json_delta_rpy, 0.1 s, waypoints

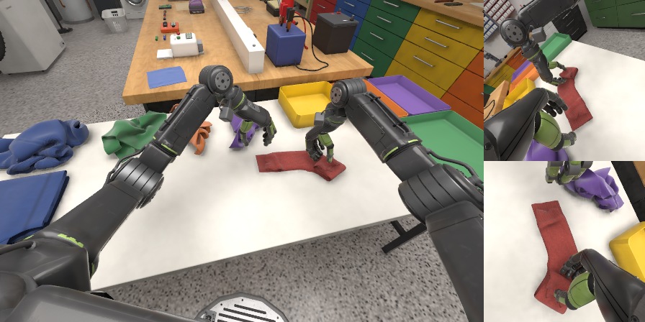R 588 -152 49, -33 -41 -85, 53 67 -52, 32, tips 15 24 125, 21 71 126, 4 70 125, -12 71 122, -28 72 110. L 554 63 111, 0 0 -100, -29 96 0, 45, tips 15 -17 125, 21 -76 125, 4 -77 125, -13 -78 122, -27 -80 109. Base. Head 11 49. Camera 101 16 547, 64 13 -76, 20 -98 0

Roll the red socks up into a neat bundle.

{"right": {"position": {"x": 5.4, "y": 4.7, "z": 17.2}, "rotation": {"roll": 3.1, "pitch": -2.9, "yaw": -0.1}, "grip": 0.42, "thumb": {"thumb_x": 0.1, "thumb_y": -4.5, "thumb_z": -0.4}, "index": {"index_x": 0.1, "index_y": 3.2, "index_z": 0.0}, "middle": {"middle_x": 0.0, "middle_y": 4.7, "middle_z": -0.1}, "ring": {"ring_x": 0.0, "ring_y": 4.3, "ring_z": 0.0}, "little": {"little_x": 1.2, "little_y": 5.0, "little_z": 0.0}}, "left": {"position": {"x": 0.2, "y": -0.8, "z": 0.5}, "rotation": {"roll": -0.4, "pitch": -0.6, "yaw": -0.4}, "grip": 0.46, "thumb": {"thumb_x": -0.1, "thumb_y": 0.1, "thumb_z": 0.0}, "index": {"index_x": 0.0, "index_y": 0.4, "index_z": 0.0}, "middle": {"middle_x": 0.0, "middle_y": 0.1, "middle_z": 0.0}, "ring": {"ring_x": 0.0, "ring_y": -0.3, "ring_z": 0.0}, "little": {"little_x": 0.1, "little_y": -0.7, "little_z": 0.0}}}
